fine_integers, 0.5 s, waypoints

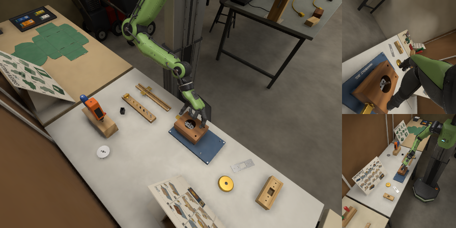R 382 -354 130, 20 -41 -89, 96 25 10, 96, tips 15 -12 123, 23 106 124, 6 104 125, -10 40 65. Base. Camera 651 -679 806, -43 33 -84, 60 80 1
38170,-35350,13012,16801,21207,-2806,9600,1509,-1154,12300,2306,10576,12416,579,10369,12535,-967,3992,6549,0,0,0

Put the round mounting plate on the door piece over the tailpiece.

38168,-35351,13017,16770,21087,-2803,9600,1558,-1250,12281,2345,10585,12418,582,10660,12591,-969,4004,6521,0,0,-315
